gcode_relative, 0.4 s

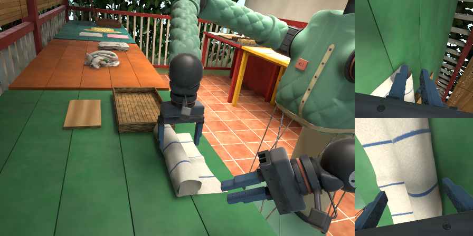R 762 204 862, -4 0 -100, 100 -4 -4, 95. L 744 454 904, 72 -43 -54, 47 -28 84, 22. Camera 986 750 1226, -32 -84 -44, -95 31 11

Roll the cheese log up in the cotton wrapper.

T1 G91 G1 X5.8 Y0.2 Z-1.7 A0.5 B12.7 C0.0 S95.2
T2 G91 G1 X-0.1 Y0.1 Z0.0
